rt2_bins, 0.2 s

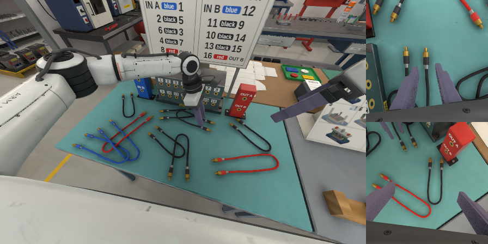R 446 -253 1106, 26 23 -94, 67 -75 0, 128. L 510 -10 922, -5 -29 -96, -99 15 0, 34. Base. Head 10 52. Camera 144 13 1358, 61 11 -79, 17 -98 0

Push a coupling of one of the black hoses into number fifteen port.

0 128 128 128 128 128 128 0 130 123 124 128 129 114 187 128 128 128 128 128
